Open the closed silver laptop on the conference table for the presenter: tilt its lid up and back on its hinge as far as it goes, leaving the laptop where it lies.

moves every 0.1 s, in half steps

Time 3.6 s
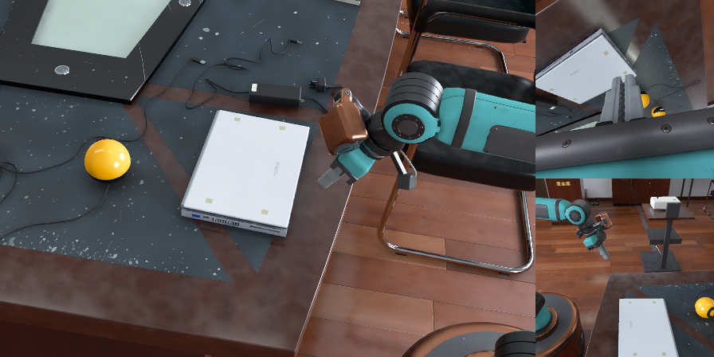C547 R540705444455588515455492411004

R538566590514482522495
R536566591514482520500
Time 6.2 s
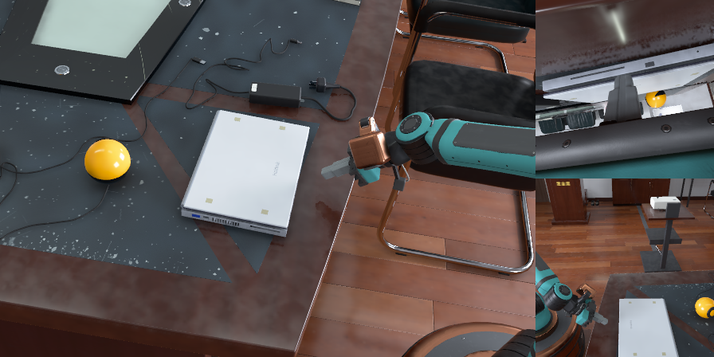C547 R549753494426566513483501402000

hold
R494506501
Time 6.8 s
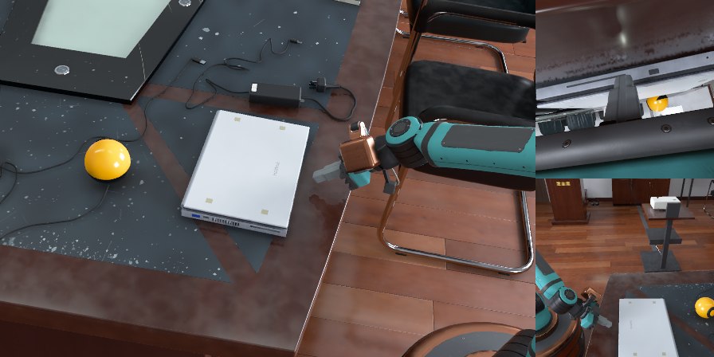C547 R544758495426566513483500402000

R469522506
R474508503500500500500
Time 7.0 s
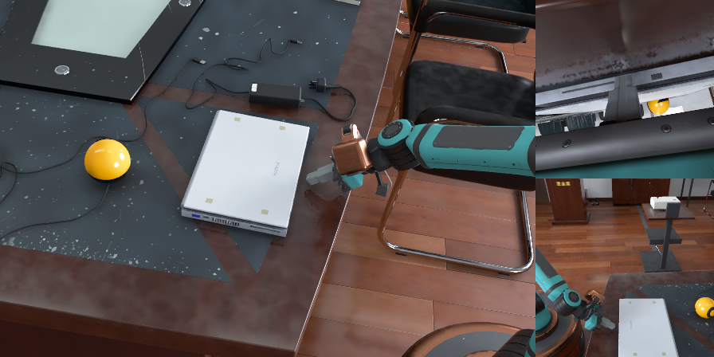C547 R541760496426566513483500402000

R478502502
R482500501
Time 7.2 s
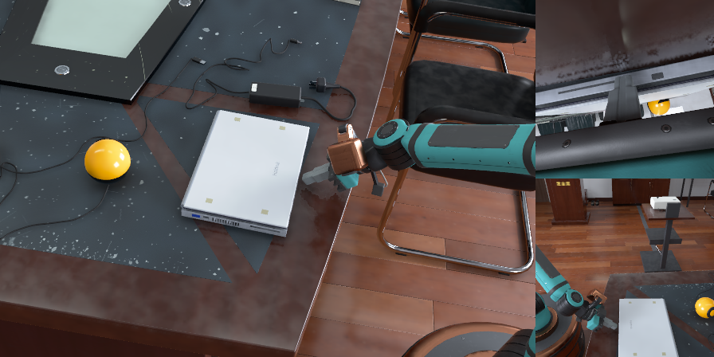C547 R539761496427567513482500402000

R486500501
R490498500
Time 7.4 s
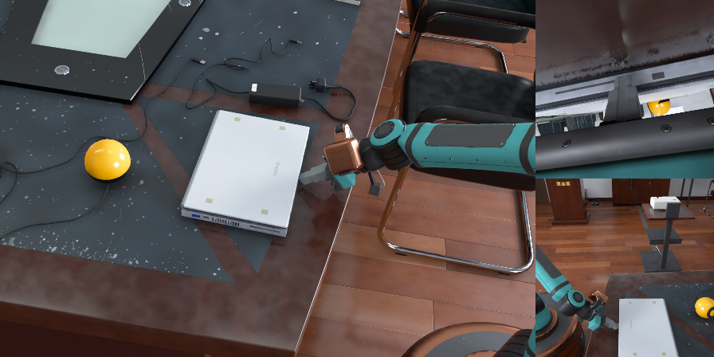C547 R538761496427567513482500402000

R494496499
R498494498
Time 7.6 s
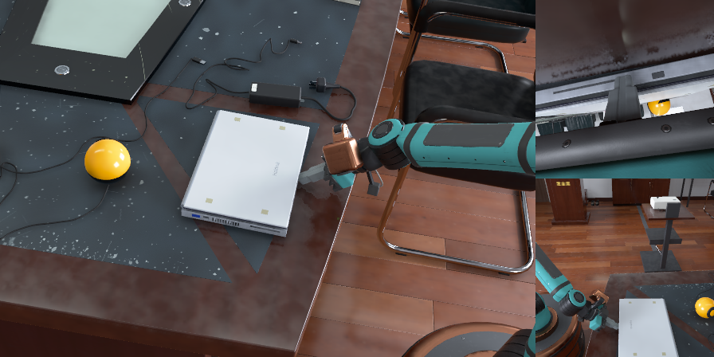C547 R537761496427567513482500402000

R500492500
R500488500
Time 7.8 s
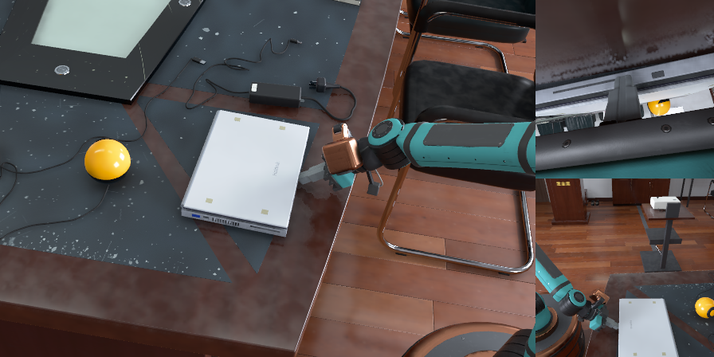C547 R537761496427567513483500402000

R500482500
R498472500
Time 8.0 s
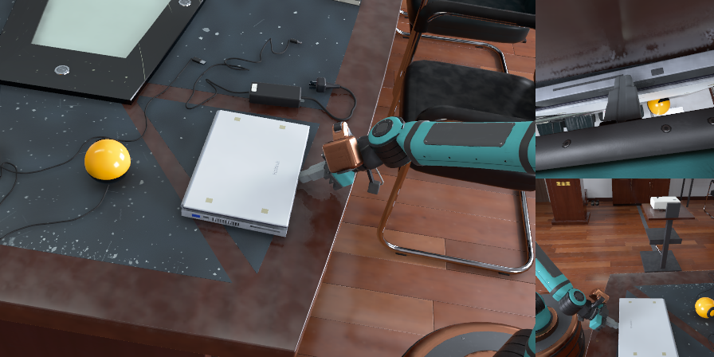C547 R537759496427567513483500402000

R496462501
R494450501
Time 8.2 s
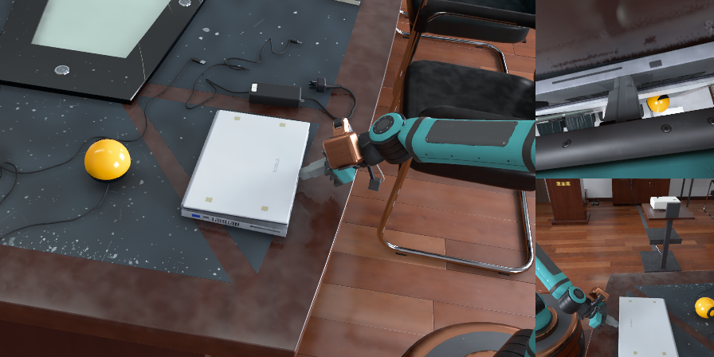C547 R537756496427567513483500402000

R490442502
R484434503
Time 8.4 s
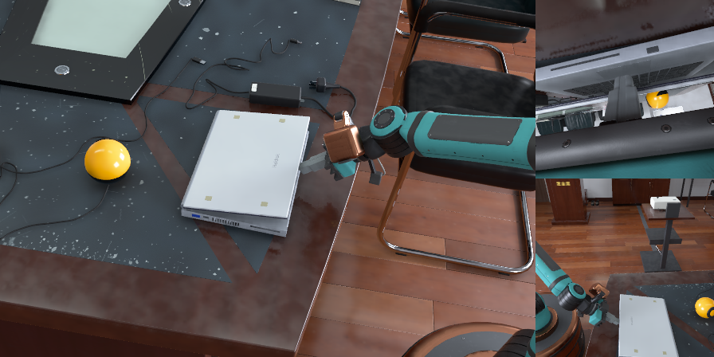C547 R537753496427567513483500402000

R478426504
R474420505
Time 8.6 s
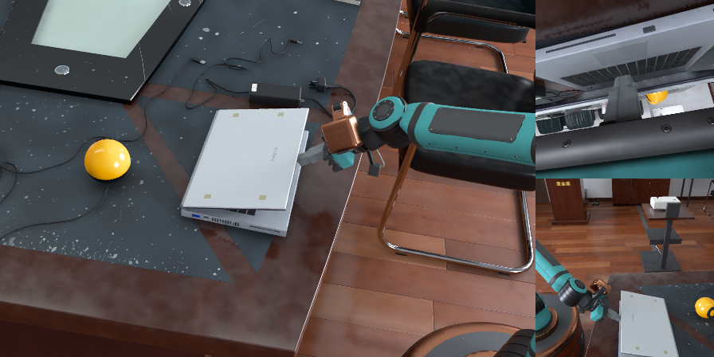C547 R534745497427567513483500402000

R471418506
R462416505
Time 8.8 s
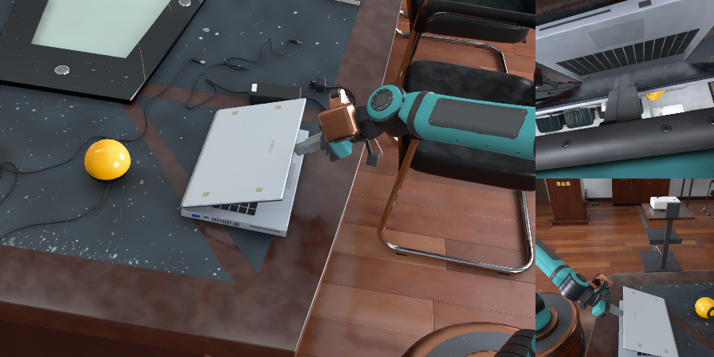C547 R533739497427567513483500402000

R452416507
R443416509
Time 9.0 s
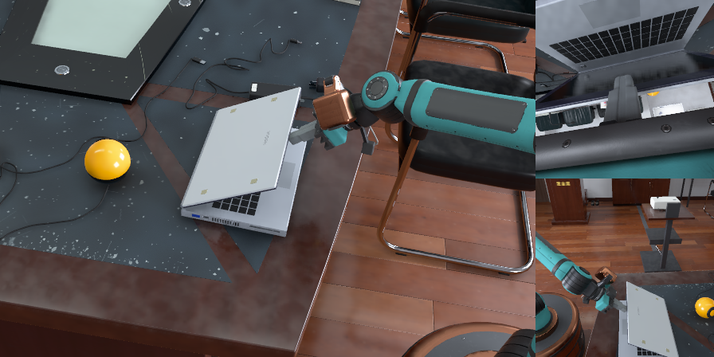C547 R528730498427567513482500402000

R437418510
R427424512
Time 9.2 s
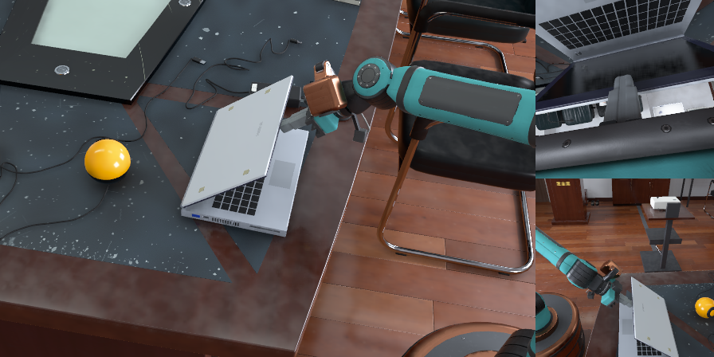C547 R522723499427567513482500402000

R417430514
R407436516
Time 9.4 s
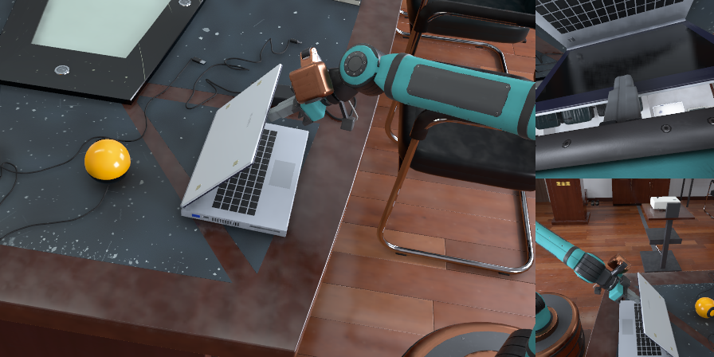C547 R514717501427567513482500402000

R401438515
R393448517
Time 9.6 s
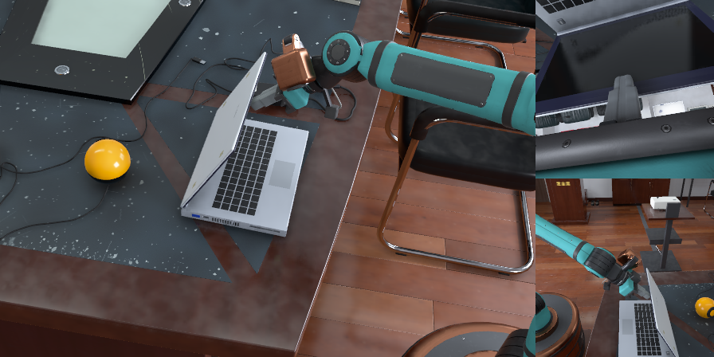C547 R505712502427567513482500402000

R389458517
R386470520
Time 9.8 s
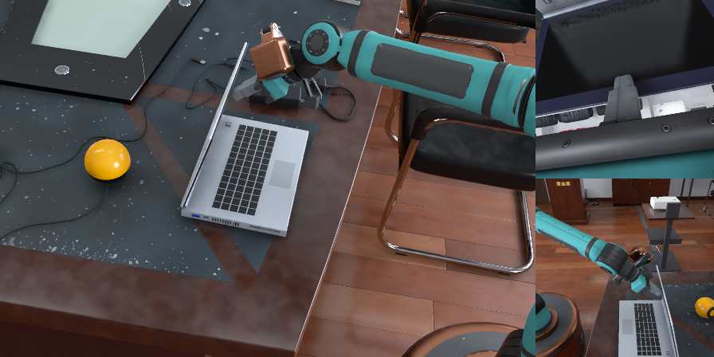C547 R495709504427567513482500402000

R388480520
R390494519
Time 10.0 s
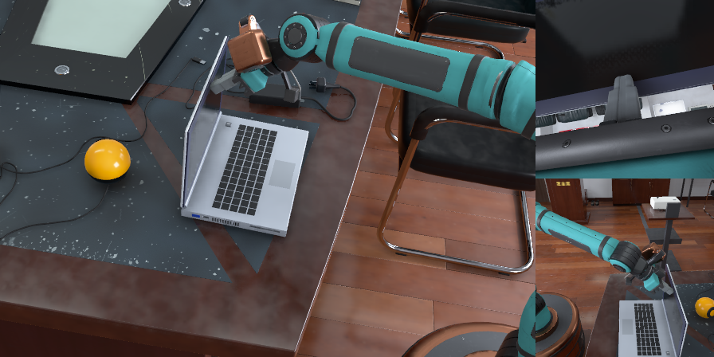C547 R484707506427567513482500402000

R394506519
R401516515
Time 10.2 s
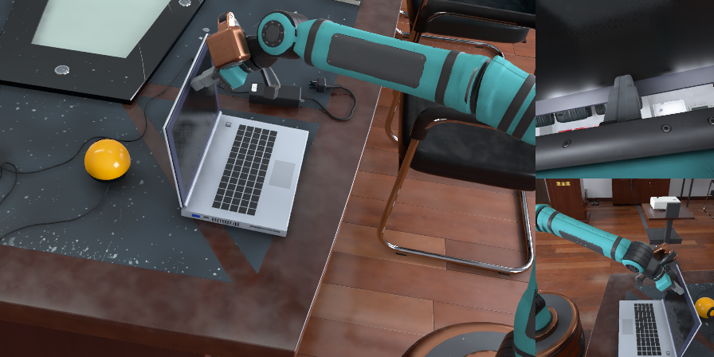C547 R475708508427567513482500402000

R411520513
R423524511
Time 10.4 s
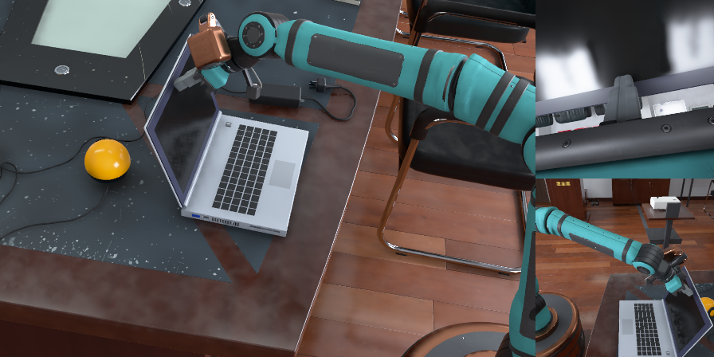C547 R466710509427567513482500402000

R435524511
R447522508
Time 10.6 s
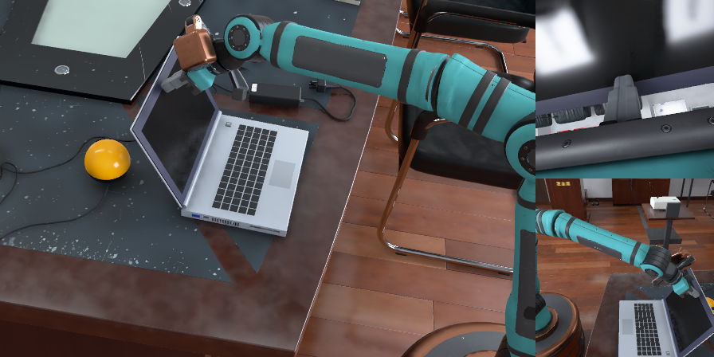C547 R462712510427567513482501402000

R458520506
R470516504
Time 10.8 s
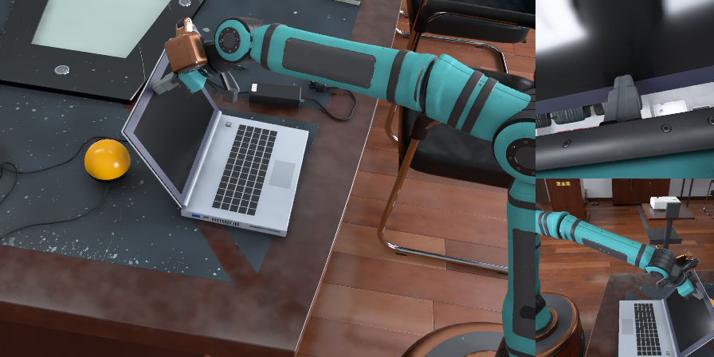C547 R456715511427567513482501402000

R478514502
R486510503
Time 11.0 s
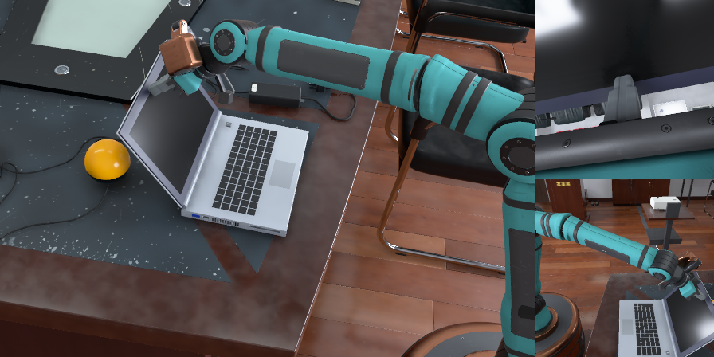C547 R455716511427567513482501402000

R492506502
hold
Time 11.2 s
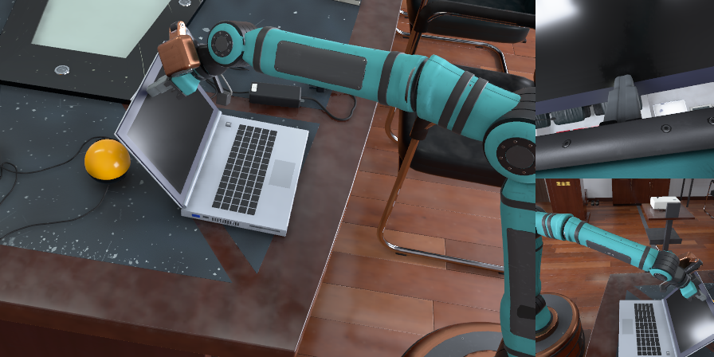C547 R454717511427567513482501402000

hold
R508494500
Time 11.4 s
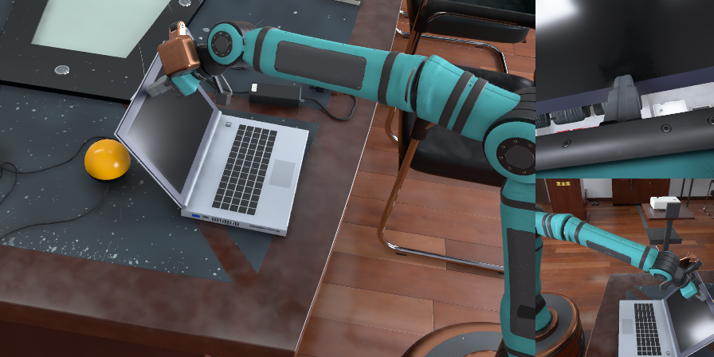C547 R454717511426566513483501402000

R516486499500500500540
R534474495500500500540
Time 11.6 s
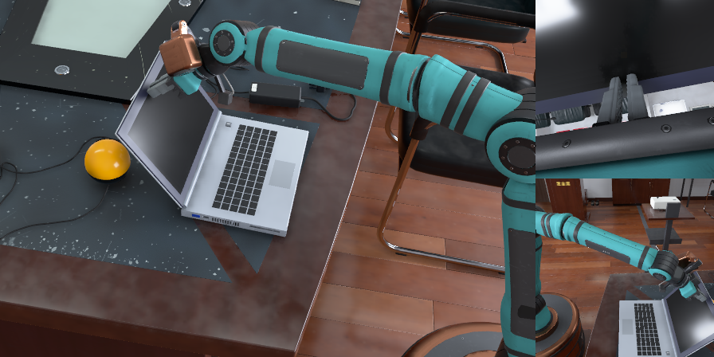C547 R455716511427567513483500402019

R549462490500500500540
R571448486500500500540
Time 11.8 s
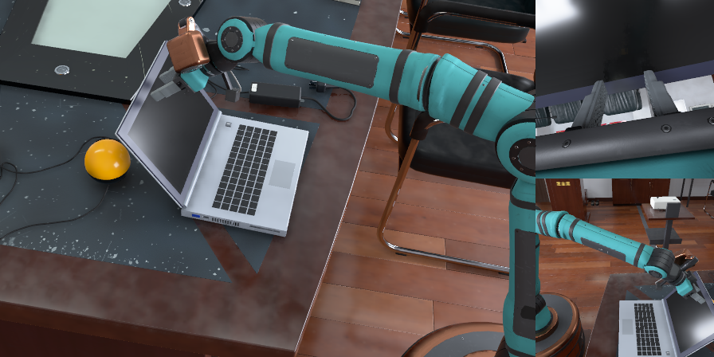C547 R460713510427566513483501402059

R584438482500500500540
R594432482500500500540
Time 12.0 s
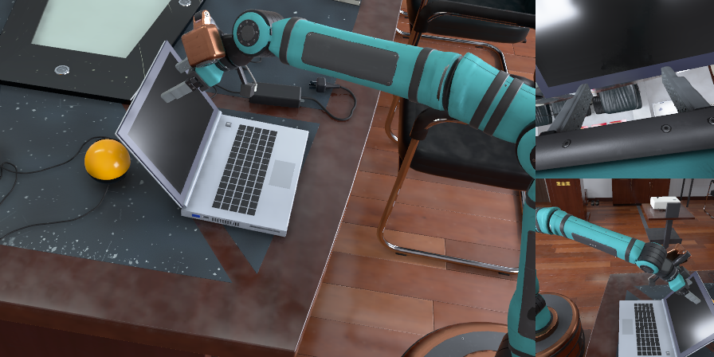C547 R467707508426566513483501402099

R594432482500500500521
R587438485
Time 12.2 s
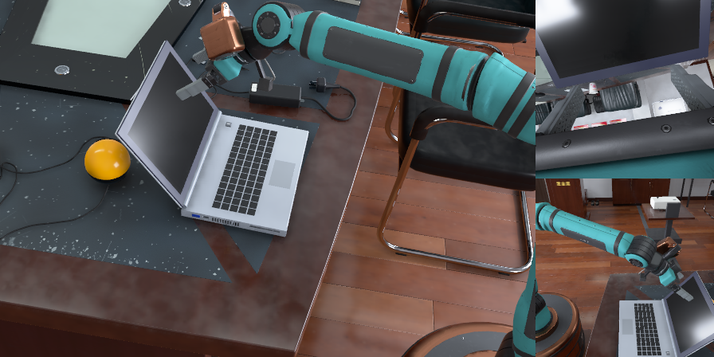C547 R476701507426566513483501402110

R575448487
R555462491
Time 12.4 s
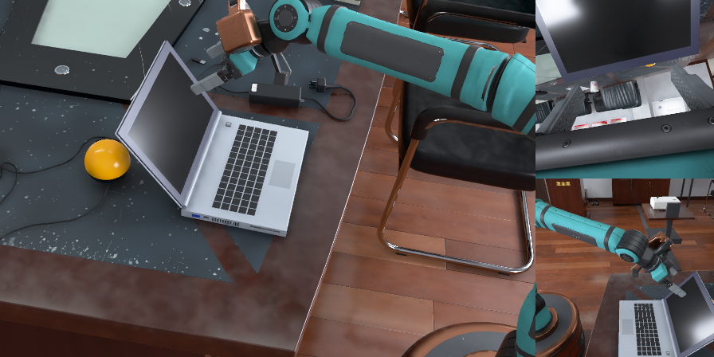C547 R481698506426566513483501402110

R540474494
R522484498
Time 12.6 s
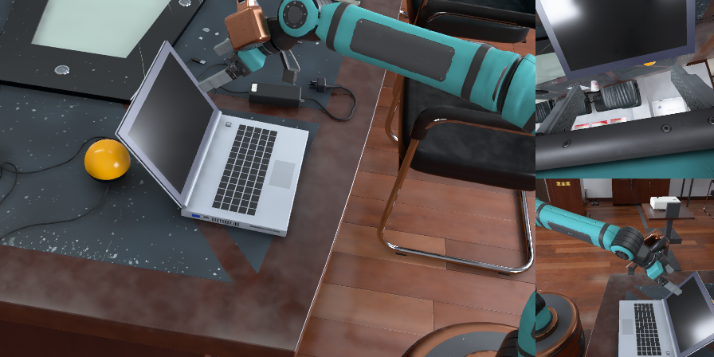C547 R485695505426566513483501402110

hold
hold
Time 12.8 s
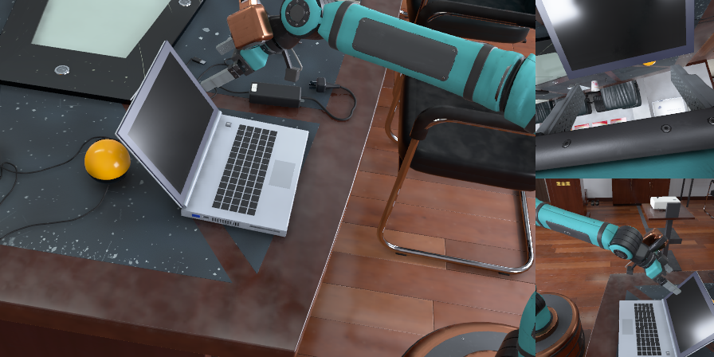C547 R486694505426566513483500402110

hold
hold
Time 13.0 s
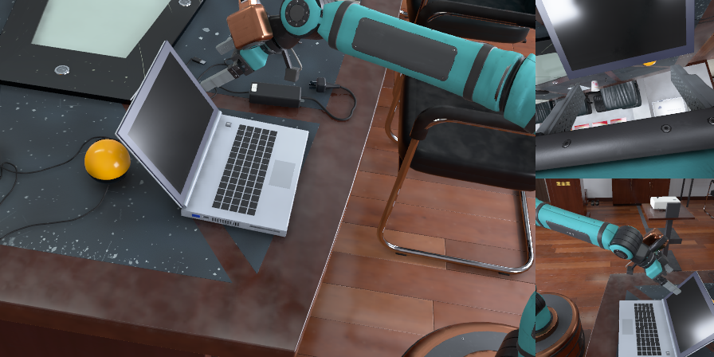C547 R486694505427567513483500402110

hold
R504496499
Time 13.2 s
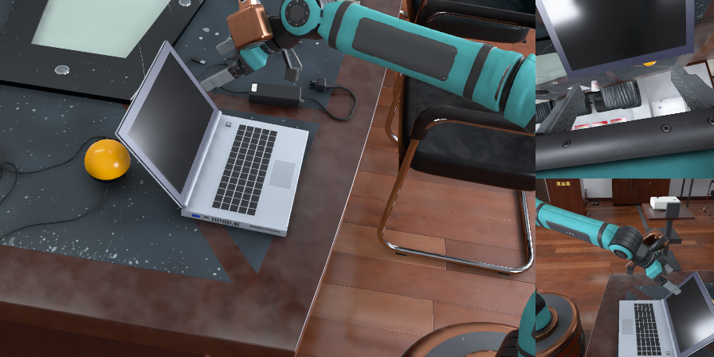C547 R486694505427567513483500402110

hold
hold
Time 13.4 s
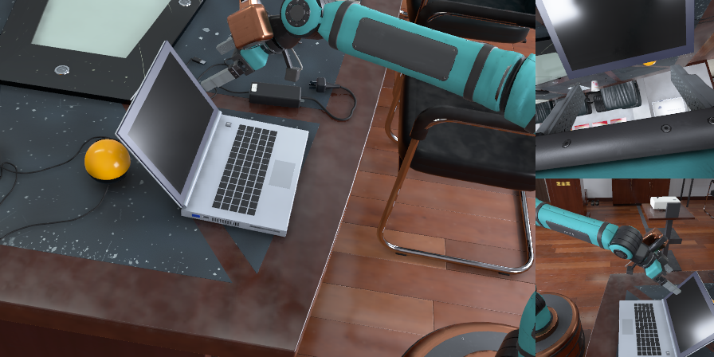C547 R486694505427567513483501402110

hold
hold
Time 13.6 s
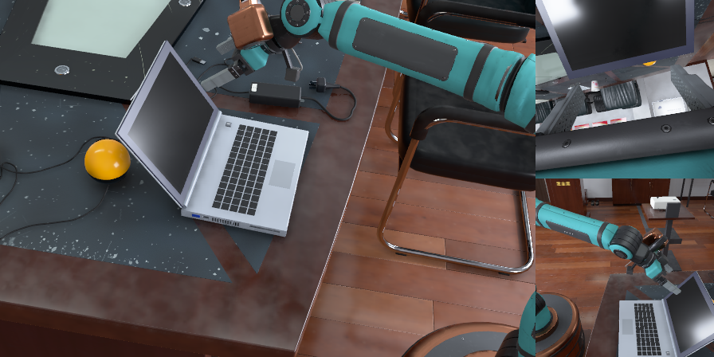C547 R486694505427567513483501402110

hold
hold
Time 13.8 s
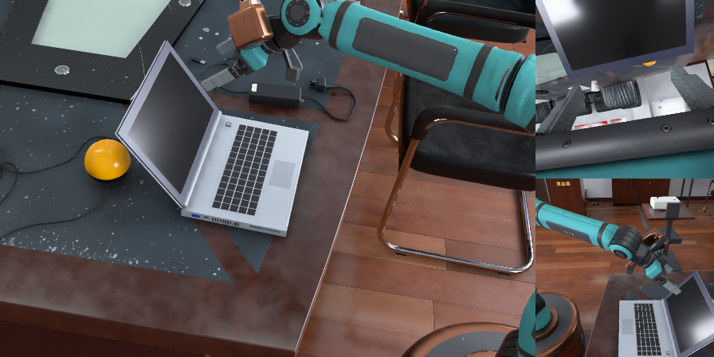C547 R486694505427567513483500402110

hold
hold
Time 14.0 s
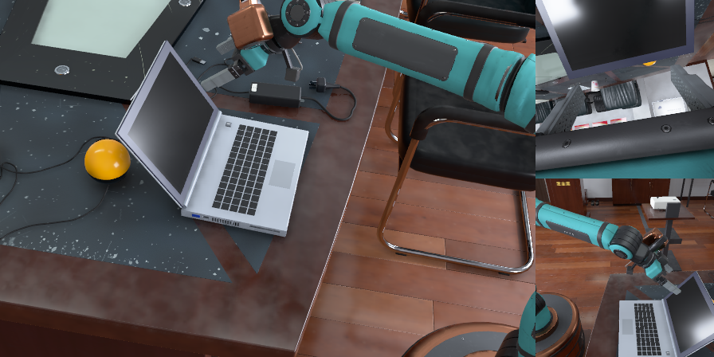C547 R486694505427567513483501402110

hold
hold
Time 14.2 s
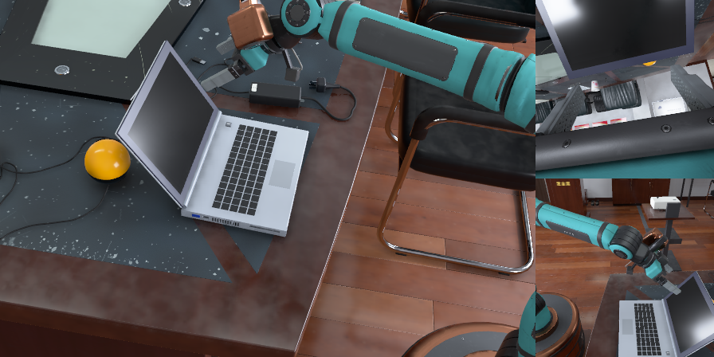C547 R486694505427567513483501402110

hold
hold
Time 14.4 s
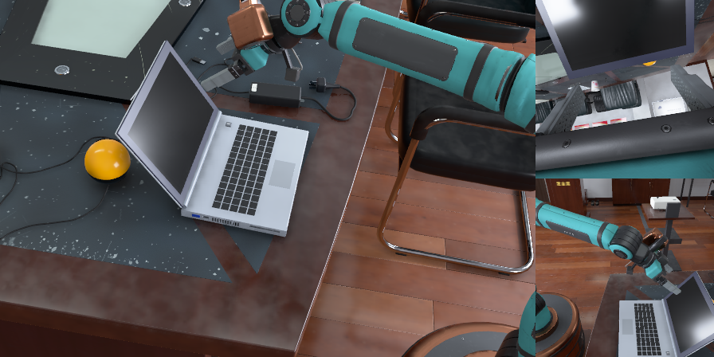C547 R486694505427567513483501402110

hold
hold
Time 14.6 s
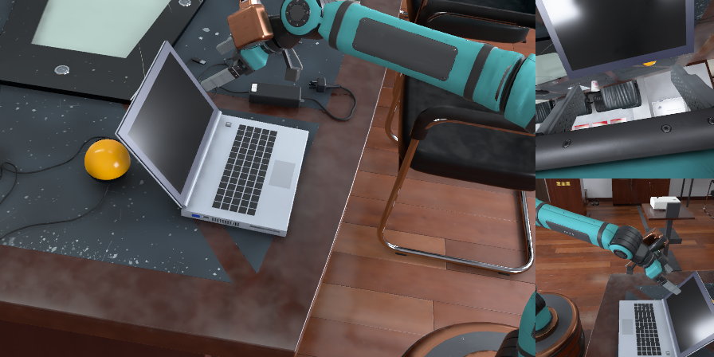C547 R486694505427567513483501402110

done
